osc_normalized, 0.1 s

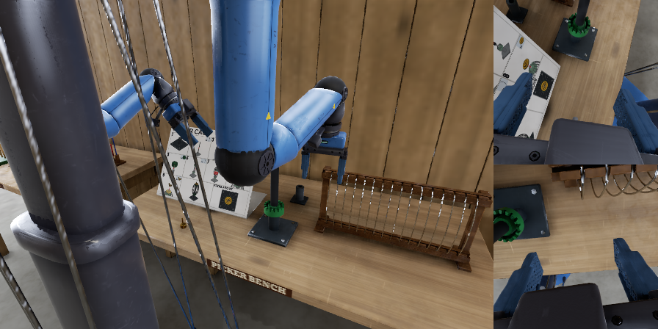R 358 -295 983, 5 1 -100, 2 -100 -1, 82. L 353 83 1057, 6 -67 -74, -100 -9 0, 94. Base. Camera -331 -381 1309, 84 38 -40, 40 -92 -3

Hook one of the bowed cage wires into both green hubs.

[0.029, -0.026, -0.023, 0.004, 0.026, -0.044, -0.75, 0.000, 0.000, 0.000, 0.000, 0.000, 0.000, -1.00, 0.000, 0.000, 0.000]
